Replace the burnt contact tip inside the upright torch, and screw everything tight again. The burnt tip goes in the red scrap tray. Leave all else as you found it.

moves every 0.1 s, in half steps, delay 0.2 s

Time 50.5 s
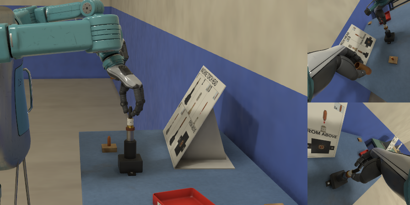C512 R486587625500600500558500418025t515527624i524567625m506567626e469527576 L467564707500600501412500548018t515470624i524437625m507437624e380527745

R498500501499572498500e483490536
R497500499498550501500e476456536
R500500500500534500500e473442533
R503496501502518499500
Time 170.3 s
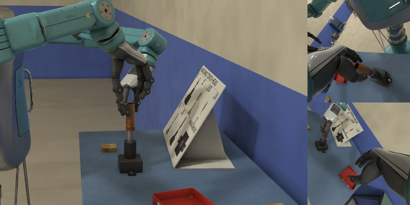C512 R490560553501600500580500560040t515519624i524574625m506574625e427523481 L486586624500600501530498595038t515481624i524427625m506427625e449536701

L500502500497416499500
L500500500497422499500
L498502501498426501500e492466508
L497502499500424500500e499506503
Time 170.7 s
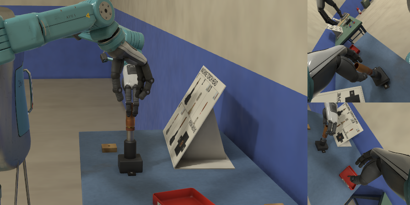C512 R490560553501600500580500560040t515519624i524574625m506574625e427523481 L486587624500600501466499594038t515480624i524427625m506427625e444525709

L499500498500416500500e508536492
L502498499499408498500
L502498499499400498500
L502498499499396498500
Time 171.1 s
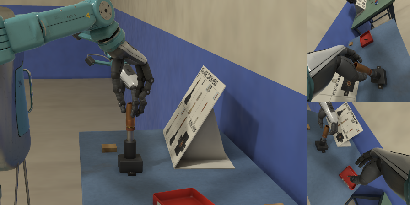C512 R490560553501600500580500560040t515519624i524574625m506574625e428523481 L486587624499600501419499559038t515480624i524427625m506427625e445529707

L502500499499392498500e536500415
L501502502502392499500e534490405
L501502502502392499500e528494401
L500502500503392501500e520478398
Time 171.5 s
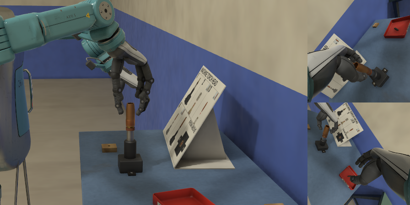C512 R490560553501600500580500560040t515519624i524574625m506574625e428523481 L486587624500600499401500487038t515480624i524427625m506427625e452529691

L499500498503392501500e512474401
L500498500502392499500
L497500499500392500500e503518425
L498502501500394500500e499504426
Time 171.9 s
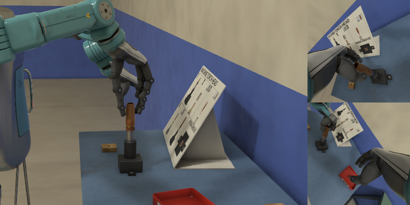C512 R490560553501600500580500560040t515519624i524574625m506574625e428523481 L486587624501600500448500415038t515480624i524427625m506427625e456527672

L500502500500394500500e495488432
L502500499500404500500e494488444
L501500497500434500500e494486459
L499500498501462502500e486450456
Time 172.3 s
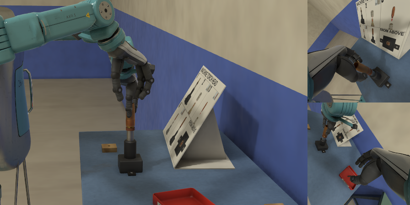C512 R490560553501600500580500560040t515519624i524574625m506574625e428523481 L486587624500600500522500402038t515480624i524427625m506427625e455526658

L498500501500472500500e482438458
L501496502499472498500e483452464
L501498502500478500500e488478477
L503500501500490500500
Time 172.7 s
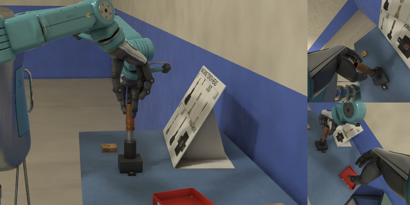C512 R490560553501600500580500560040t515519624i524574625m506574625e427523481 L486587624500600501544500410038t515480624i524427625m506427625e452517650

hold
hold
hold
L497502499t500495500i499504500m500505500
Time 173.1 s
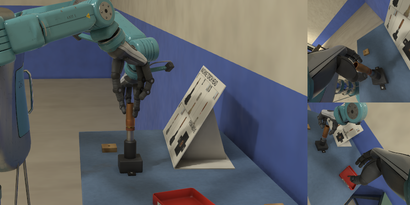C512 R490560553501600500580500560040t515519624i524574625m506574625e428523481 L486587624501600501550500413038t515480624i524427625m506427625e451516648

L497504499t500489500i499510500m500510500
Lt500494499i499502500m500503499
L498502501500504500500t502477494i499510498m499510496
L500500500500526500500t500501500i500499500m500503500
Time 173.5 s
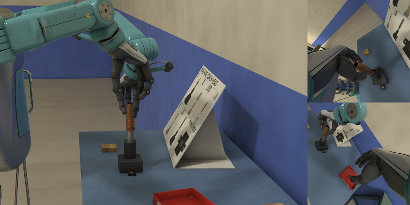C512 R490560553501600500580500560040t515519624i524574625m506574625e428523481 L486587624500600500550500413026t515474624i524433625m506433625e451516648

Re499500498 L501500502501554502500t501484495i499508498m500508498e505494528
Re500498500 L499500503499582503500t503467485i498517494m500515494e514504553
L501502502498598501500t506453472i497525490m499522488e517514571
L500502500500606500500t505455474i497523491m499521489e515524583
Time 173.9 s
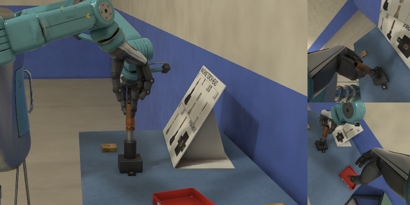C512 R490560553501600500580500560040t515519624i524574625m506574625e428523481 L486587624500600500525501403020t516470624i523435625m506437624e452515654

L500502500500608500500t505456475i497523491e514540590
L501500502499608498500t504460479i497522492m502519491e507528593
L502500504497608499500t503464482i497520493m502517492
L503500501500608500500t502468485i496516494m502515493
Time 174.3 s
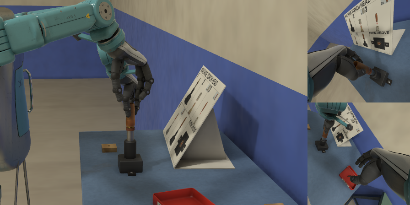C512 R490560553501600500580500560040t515519624i524574625m506574625e428523481 L486588624500600500450500414016t517468623i525436624m503438624e455521671

L504500500500608500500t501473490i496513496m501512495
L502500499498610501500t501478492i498511497m502510496
L502502499498610501500t501481493i498509497m501509496
L501502497500610500500t501483495i499508498m501508497e467498586
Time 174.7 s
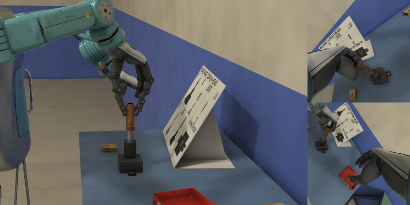C512 R490560553501600500580500560040t515519624i524574625m506574625e428523481 L486588624500600500403500476018t515469623i524436625m505437624e451519691

L503502497500606500500t501484495i499507498m500507497
L501502497501594502500t502481494i499508498m500508497
L499502498499580503500t503478493m500509497
L500502500498572501500t503477492i498509497m500510496
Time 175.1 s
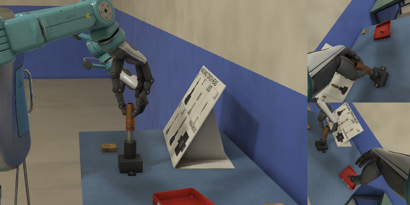C512 R490560553501600500580500560040t515519624i524574625m506574625e428524481 L486588624500600501414500551019t514471624i524437625m506437624e445519705

L502502499500570500500t503476492
L501502497500568500500t503477492
L501502497500570500500
L499502498500578500500
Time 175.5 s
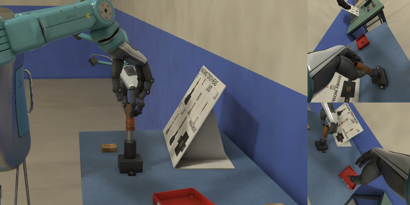C512 R490560553501600500580500560040t515519624i524574625m506574625e428523481 L486588624500600501457499591018t515470624i524437625m506437624e444522708

L499502498500588500500
L499502498501596502500
L497502499501604502500e534532421
L497502499500610500500
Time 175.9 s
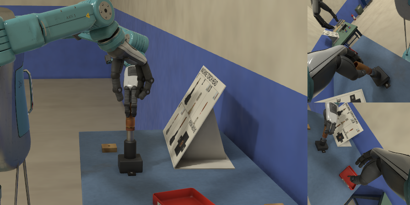C512 R490560553501600500580500560040t515519624i524574625m506574625e428523481 L486588624501600500509500600018t516470624i524436625m506437624e448534702

L497502497502610499500
L497502499503610501500e524498377
L497502499503610501500
L496502500504602500500
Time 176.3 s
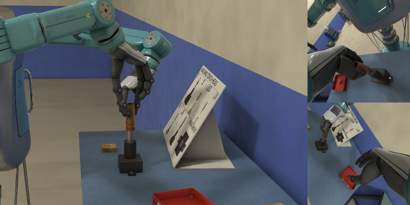C512 R490560553501600499580500560040t515519624i524574625m506574625e428523481 L486588624501600499577500564018t517470624i524436625m506437624e455536679

L496502500504584500500t500477492i498511497
L496500502504556500500
L496500502502526499500
L498500501502508499500
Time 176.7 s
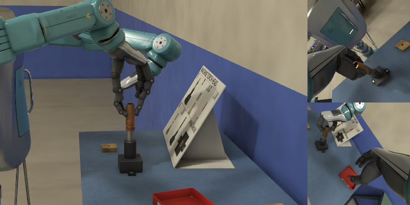C512 R490560553501600500580500560040t515519624i524574625m506574625e428523481 L486588624500600499600500500018t516470624i524436625m506438624e455535661

hold
Lt500478492i498509497m500509496
hold
Lt499489497i499505499m500504498
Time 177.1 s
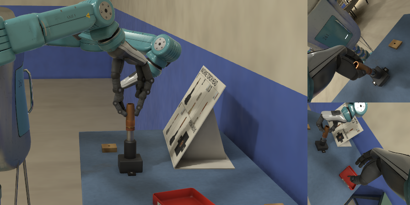C512 R490560553501600500580500560040t515519624i524574625m506574625e428523481 L486588624500600499600500496018t516470624i524436625m506438624e455535660

Lt501500500i501500500m500501500
L498500501503494501500t500501500i500499500m500499500
L500500500503488501500t500501500i500498500m500498500
L500500500500474500500t500501500i500498500m500497500e504496520
L500500500500456500500t500502500i500497500m500497500
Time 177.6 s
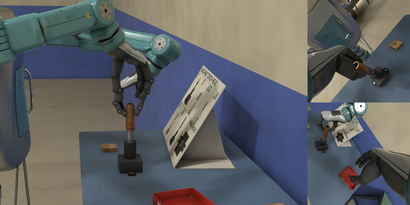C512 R490560553501600500580500560040t515519624i524574625m506574625e428523481 L486588624500600500600500501022t517473624i524435625m506436625e455535660

L498500501500432500500t499507500i500493500m500492501
L498502501500410500500t499508500
L499502503500398500500t499505500e488504620
L499500503500394500500m501497500
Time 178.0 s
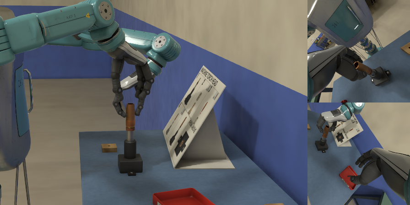C512 R490560553501600500580500560040t515519624i524574625m506574625e428523481 L486588624500600501584499554036t516479624i524428625m506429625e455536675

L501498502498392501500
L501498502497392499500e464484604
L501498502497396499500
L500498500497406499500e470456563
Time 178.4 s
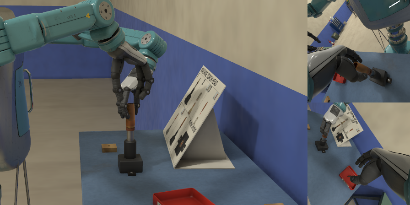C512 R490560553501600500580500560040t515519624i524574625m506574625e428523481 L486588624500600501530499595038t515480624i524427625m507427625e450535698

L501500497497414499500e477436538
L502500499499422498500
L500498500500430500500
L496500500498432501500e493462499
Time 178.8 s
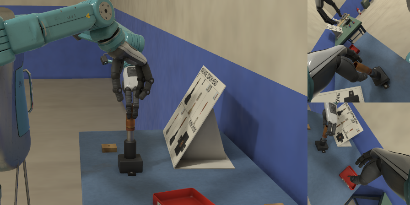C512 R490560553501600500580500560040t515519624i524574625m506574625e428523481 L486588624501600501467499594039t515480624i524427625m507427625e445522707

L497502499498428501500e500512504
L500502500498422501500e507544501
L503500501500414500500
L502496499499404498500
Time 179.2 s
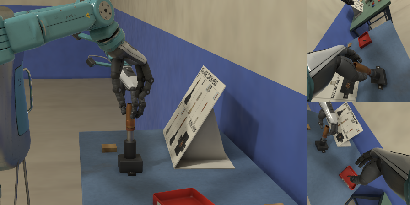C512 R490560553501600500580500560040t515519624i524574625m506574625e428523481 L486588624499600501424499565039t515480624i524427625m507427625e445522707

L501498497499396498500
L502498499500392500500
L502500499502392499500e534504405
L500502500502392499500
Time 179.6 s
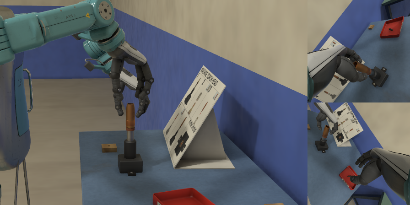C512 R490560553501600500580500560040t515519624i524574625m506574625e428523481 L486588624500600499400499497039t515480624i524427625m507427625e450525696

L497500499503394501500e520504404
L497500499503394501500e512488401
L500498500503392501500e508512412
L500498500502392499500
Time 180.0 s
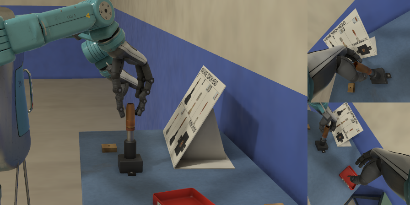C512 R490560553501600500580500560040t515519624i524574625m506574625e428523481 L486588624500600499432499427039t515480624i524427625m507427625e455525676

L498502501501394502500e499514435
L498502501501394502500e494486435
L500500500502402499500e491476443
L499500498502430499500e490464450
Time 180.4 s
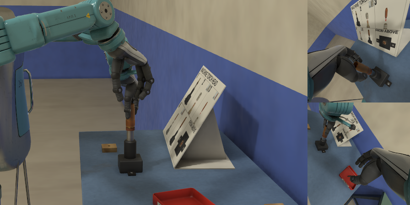C512 R490560553501600500580500560040t515519624i524574625m506574625e428523481 L486588625499600500504500400039t515480624i524427625m507427625e455528661

L499500498500456500500e483440451
L500498500500466500500e478438453
L501496502499472498500e484460463
hold
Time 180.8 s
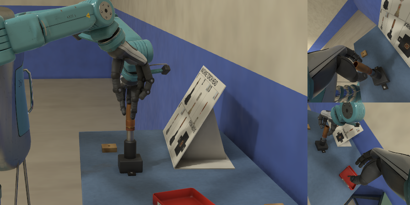C512 R490560553501600500580500560040t515519624i524574625m506574625e428523481 L486588624500600501544501410039t515480624i524427625m507427625e452518650

hold
hold
hold
Lt500494500i500505500m500505500
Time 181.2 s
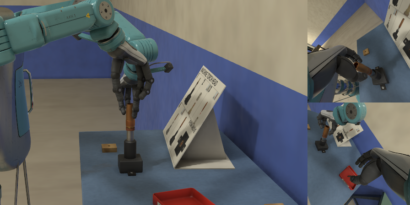C512 R490560553501600500580500560040t515519624i524574625m506574625e428523481 L486588624500600500549500413038t515480624i524427625m507427625e451516649

Lt500489500i500510500m500511500
Lt501488498i499505499m500505499
Lt500499500i500501500m500501500
Li500503500m500503500
L501500502t501484496i499508499m499508498
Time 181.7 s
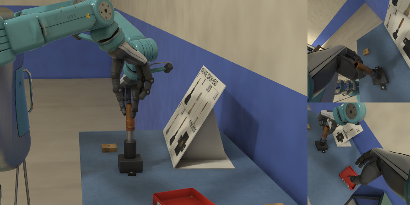C512 R490560553501600500580500560040t515519624i524574625m506574625e428523481 L486588624500600500549500413025t516473624i523433625m507433625e451516649

Lt504464485i498518494m499518492
Lt507451472i497524489m498523487
Lt506457477i497521491m499519490
Lt505459479i496519492
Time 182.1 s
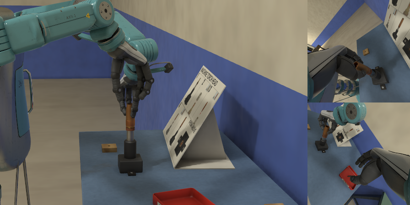C512 R490560553501600500580500560040t515519624i524574625m506574625e428523481 L486588624500600500549500413017t515470624i526438624m509437624e451516648

L502500504500510500500t505463483i494516494m496518492
Re500498500 L499500503500536500500t506469487i496513495m498515494e505496522
L499500503498564501500t506475491i497510497m499511496e511500541
L499500503498590501500t504481494i499508498m500508497e514504559
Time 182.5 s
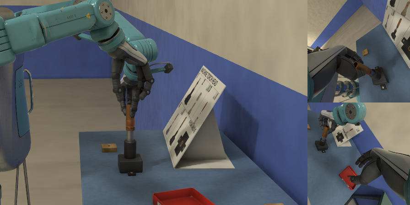C512 R490560553501600500580500560040t515519624i524574625m506574625e428523481 L486588624500600500539500408018t514470624i524437625m506437624e451516650

L499500503500604500500t502484495i499507498m500506498e517520575
L501502502500608500500t500486496i499506498m500505498e515532587
L501500502499608498500t500487496e511534587
L500500500499610498500t500483495i499508498m500506498
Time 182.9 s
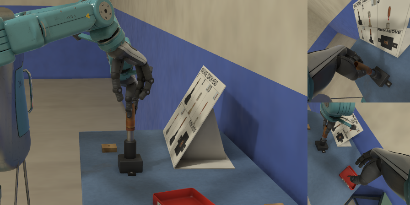C512 R490560553501600500580500560040t515519624i524574625m506574625e428523481 L486588625499600500470500405019t517471624i524436625m506438625e454519664

L502500499498610501500t500479493i499510497m500508497
L502500499498610501500t501476491i498512496m499510496
L500500500500610500500t501476492
L500500500500608500500t502477492
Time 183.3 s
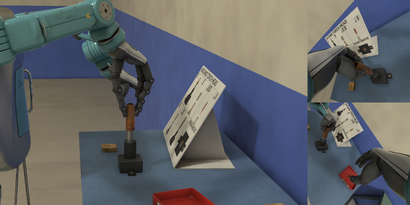C512 R490560553501600500580500560040t515519624i524574625m506574625e428523481 L486588625500600500410500455019t516471624i524437625m506437625e453519683

L499500498500608500500m500510496e469496587
L499500498498608501500
L499502498498602501500e470498563
L499502498498588501500t501478493i499511497m500509496
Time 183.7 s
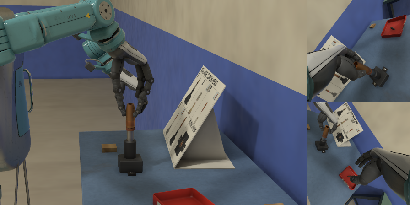C512 R490560553501600500580500560040t515519624i524574625m506574625e428523481 L486588624500600501406500533018t516470624i523436625m505438625e447518701

L499502498500576500500
L499502498500572500500
L499502498500570500500t501479493i498510497
L499502498500568500500t502480494i498509497e504554509
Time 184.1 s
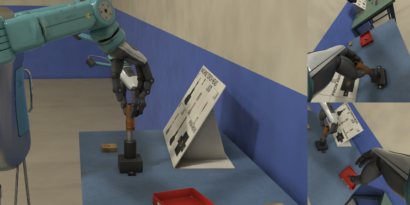C512 R490560553501600500580500560040t515519624i524574625m506574625e428523481 L486588624500600501446500584018t515470624i524437625m505437625e444517707

L499502498500572500500t501481494m501508497e511580500
L499502498500582500500t501482494i499508497m501507497
L499502498501592502500
L499502498501600502500
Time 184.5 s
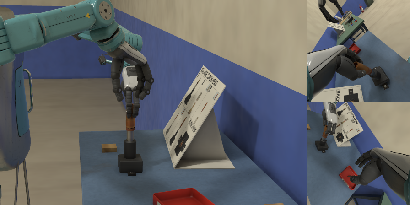C512 R490560553501600500580500560040t515519624i524574625m506574625e428523481 L486588624501600500490500600019t515471624i524437625m506437625e446530706

L497500499500606500500t501480493i498509497m500509496
L497500499500610500500t502478492i498510497e535510394
L499502498503610501500m499510496
L499502498503610501500t502477492i498511497
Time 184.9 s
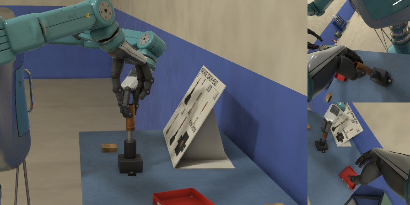C512 R490560553501600499580500560040t515519624i524574625m506574625e428523481 L486588624500600499569500573019t515470624i524436625m507437625e453537690

L497502499502608499500
L497502499502594499500e504486396
L498502501504574500500
L498500501504544500500t500478492
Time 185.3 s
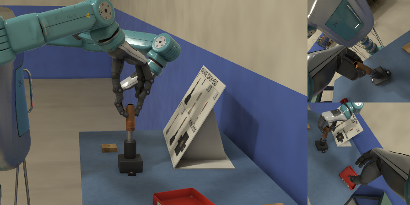C512 R490560553501600500580500560040t515519624i524574625m506574625e428523481 L486588624500600498599500516018t516470624i523436625m506438624e456536666

hold
L498502501502504499500t500479493i499511497m500508497
hold
hold
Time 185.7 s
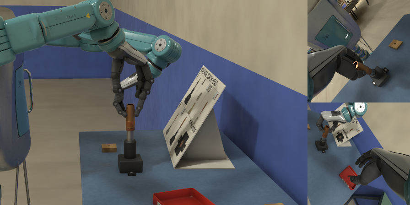C512 R490560553501600500580500560040t515519624i524574625m506574625e428523481 L486588624500600499600500497018t515471624i524437625m506438625e455535660

L500500500500500500500t500480494i498509497
hold
hold
hold
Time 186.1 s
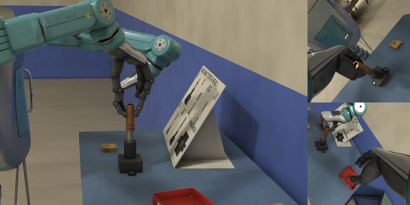C512 R490560553501600500580500560040t515519624i524574625m506574625e428523481 L486588624500600499600500497018t515471624i524437625m506437625e455535660

Lt501482494m500507497
L497500499502498499500t500492498i499504499m500503499
L497500499502492499500t500501500i500499500m500499500
L499500498500484500500
L499500498500464500500t500501500i500498500m500498500
L498500501500444500500t500501500i500498500m500498500
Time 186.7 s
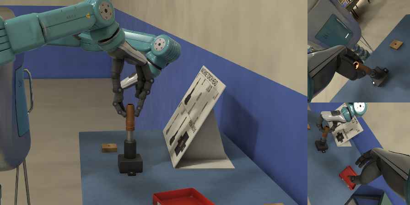C512 R490560553501600500580500560040t515519624i524574625m506574625e428523481 L486588624500600500600500503022t515473624i524435625m506436625e455535662

L499500503500420500500t500503500i500496500m500496500e502506586
L501500502500402500500t501507499i500493500m500492500
L499500503498394501500t501507499e484504620
L499500503498392501500t500504500i500496500m501495500
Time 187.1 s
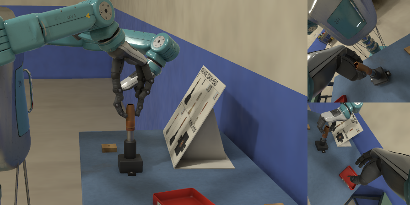C512 R490560553501600500580500560040t515519624i524574625m506574625e428523481 L486588624501600501584499554029t515476624i524431625m506432625e455536678

L501500502498392501500i500498500
L502500499498394501500e467480590
L500500500498402501500t500499500
L501498502497410499500e472446553
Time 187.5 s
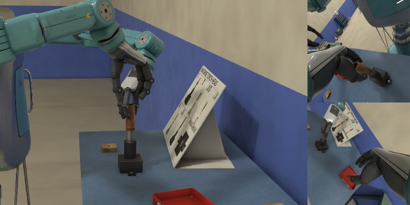C512 R490560553501600500580500560040t515519624i524574625m506574625e428523481 L486588624500600501521499598038t515481624i524427625m507427625e449535701

L501500502499416498500
L500500500500424500500m500499500
L499500498498430501500
L497500499498430501500e498492501
